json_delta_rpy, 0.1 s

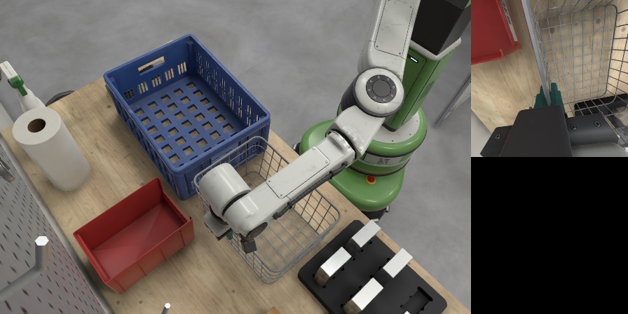R 935 145 118, -6 0 -100, -100 1 6, 8. Camera 1144 410 971, -34 -41 -84, -77 64 0

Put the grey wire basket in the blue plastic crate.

{"arm": {"position": {"x": 1.6, "y": 0.3, "z": 14.9}, "rotation": {"roll": 0.0, "pitch": 0.3, "yaw": 0.0}, "grip": 0.00}}
